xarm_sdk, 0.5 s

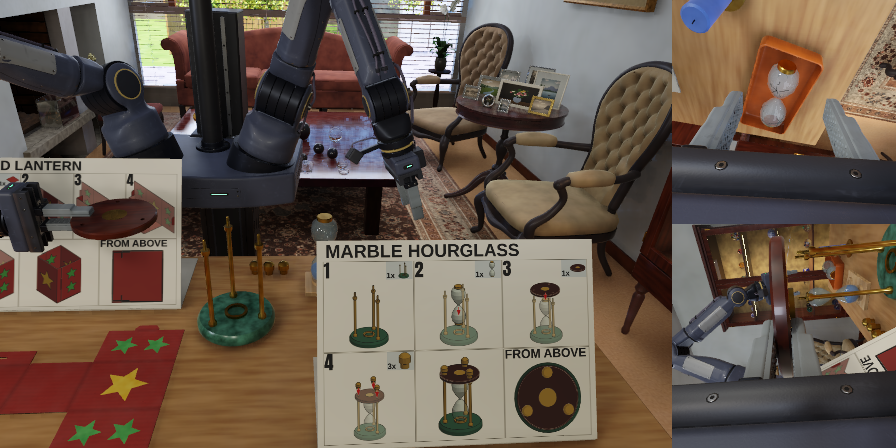R 493 -90 229, -9 100 0, -1 0 -100, 12. L 326 487 196, 1 32 -95, -98 -17 -7, 70. Base. Camera 1221 333 615, -89 0 -46, -2 100 3
right.set_servo_cartesian([493.4, -90.3, 229.1, -90.1, 0.3, 5.3])
right.set_gripper_position(91)
left.set_servo_cartesian([325.9, 487.3, 195.9, -176.0, 18.1, -78.9])
left.set_gripper_position(538)
base.move(0.0, 0.0, 0.0)

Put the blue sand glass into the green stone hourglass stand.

right.set_servo_cartesian([493.4, -90.2, 229.6, -90.0, 0.3, 5.3])
right.set_gripper_position(1)
left.set_servo_cartesian([333.8, 409.7, 223.8, -177.0, 7.0, -64.2])
left.set_gripper_position(569)
base.move(0.2, 0.0, 0.0)
